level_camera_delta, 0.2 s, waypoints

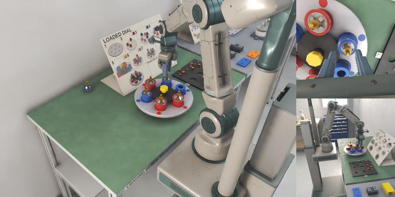R 92 749 1091, 0 100 -1, 44 0 90, 36. Base. Camera 885, 0 64 76, 100 0 0

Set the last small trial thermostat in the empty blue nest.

R420468438501499499500 B500500500
